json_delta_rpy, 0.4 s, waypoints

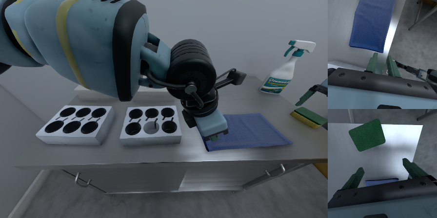R 479 -590 89, -1 0 -100, -97 -24 1, 110. L 383 -140 126, 6 -46 -88, -99 -11 -1, 27. Camera 207 -2 385, 72 -2 -69, -2 -100 0

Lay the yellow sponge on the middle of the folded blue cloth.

{"right": {"position": {"x": 39.5, "y": -66.0, "z": -7.0}, "rotation": {"roll": -0.6, "pitch": -0.4, "yaw": 6.0}}, "left": {"position": {"x": -5.4, "y": 9.3, "z": 1.1}, "rotation": {"roll": 0.4, "pitch": 0.0, "yaw": -0.8}}}
